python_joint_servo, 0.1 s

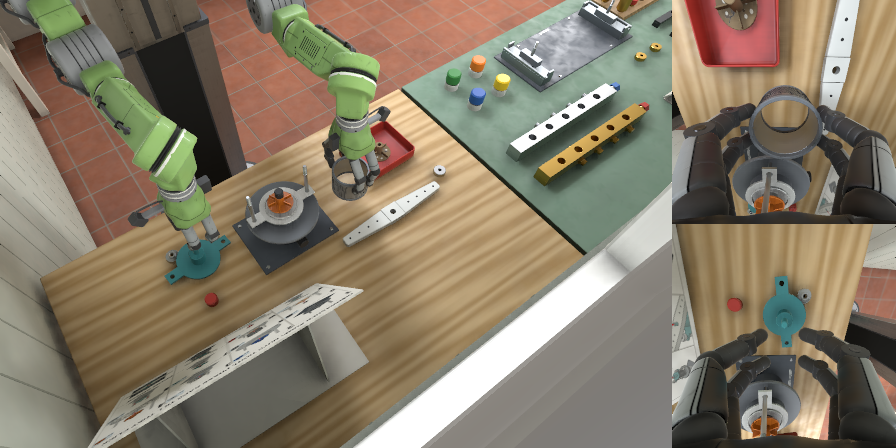R joints -4 -11 69 45 122 142 -56, 489 -181 135, -11 -6 -99, -99 -7 11, 34, tips 19 -25 146, 18 25 147, -18 25 147, -18 -25 147. L joints -5 -1 51 54 133 130 -42, 535 158 110, 1 0 -100, 100 0 1, 66, tips 18 43 147, 18 -39 146, -18 -40 146, -18 43 147. Torso joints 847. Base. Camera 1019 -218 901, -43 30 -85, 58 82 0
right.servo_j([-0.073, -0.189, 1.203, 0.791, 2.121, 2.475, -0.981])
right.gripper.move(0.034)
right.move_thumb(0.019, -0.025, 0.146)
right.move_index(0.018, 0.025, 0.147)
right.move_middle(-0.018, 0.025, 0.147)
right.move_ring(-0.018, -0.025, 0.147)
left.servo_j([-0.086, -0.021, 0.886, 0.948, 2.323, 2.270, -0.736])
left.gripper.move(0.066)
left.move_thumb(0.018, 0.043, 0.147)
left.move_index(0.018, -0.039, 0.146)
left.move_middle(-0.018, -0.040, 0.146)
left.move_ring(-0.018, 0.043, 0.147)
torso.move(0.847)
base.move(0.000, 0.000, 0.000)

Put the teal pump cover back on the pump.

right.servo_j([-0.062, -0.172, 1.086, 0.830, 2.180, 2.364, -0.917])
right.move_index(0.018, 0.024, 0.147)
right.move_ring(-0.018, -0.025, 0.146)
left.servo_j([-0.104, -0.044, 1.061, 0.901, 2.180, 2.474, -0.861])
left.gripper.move(0.051)
left.move_thumb(0.018, 0.035, 0.146)
left.move_index(0.018, -0.020, 0.143)
left.move_middle(-0.018, -0.021, 0.143)
left.move_ring(-0.018, 0.021, 0.143)
